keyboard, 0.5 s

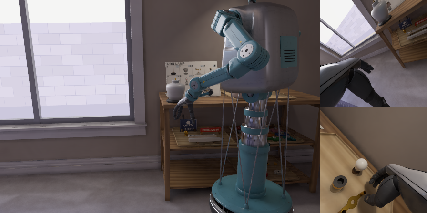R 799 290 2047, 0 100 1, -15 0 99, 31, tips 15 24 124, 24 70 125, 7 70 126. L 122 349 1237, 0 100 0, 64 0 -77, 96, tips 15 12 123, 21 -106 124, 4 -106 125. Base. Camera 1097, 0 22 98, 100 2 0

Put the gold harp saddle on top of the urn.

R> a1 f2
